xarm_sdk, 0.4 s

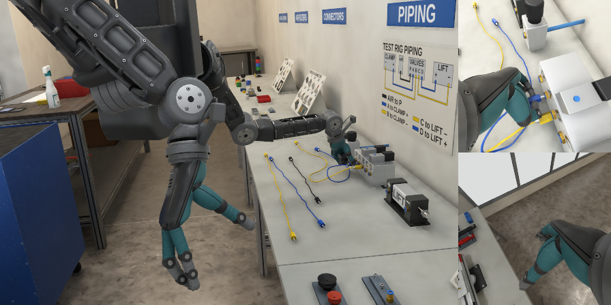R 323 -524 1132, 57 3 -82, -54 -74 -40, 96, tips 15 -12 123, 21 106 124, 4 106 125, -13 107 122. L 504 616 835, 51 -28 -81, 29 -83 47, 3, tips 18 -34 106, 19 -58 108, 6 -45 63, -10 -44 55. Base. Camera 502 -1007 1447, -29 91 -31, 96 27 -9
right.set_servo_cartesian([322.7, -524.2, 1131.5, -154.3, -23.8, -46.8])
right.set_gripper_position(850)
right.move_thumb(15.0, -11.9, 123.1)
right.move_index(21.1, 105.6, 124.2)
right.move_middle(4.0, 106.2, 125.3)
right.move_ring(-12.5, 106.7, 121.6)
left.set_servo_cartesian([504.3, 616.0, 835.0, 149.7, -20.2, 30.8])
left.set_gripper_position(26)
left.move_thumb(17.7, -33.6, 106.2)
left.move_index(19.0, -58.3, 108.0)
left.move_middle(6.5, -44.7, 62.6)
left.move_ring(-9.8, -43.7, 55.1)
base.move(0.0, 0.0, 0.0)

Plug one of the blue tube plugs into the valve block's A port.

right.set_servo_cartesian([323.1, -524.0, 1131.5, -154.3, -23.8, -46.8])
left.set_servo_cartesian([512.0, 618.1, 834.8, 149.7, -20.2, 30.8])
left.set_gripper_position(0)
left.move_thumb(21.2, -51.1, 96.2)
left.move_index(22.1, -41.6, 97.3)
left.move_middle(6.5, -45.3, 62.1)
left.move_ring(-9.8, -43.1, 55.4)
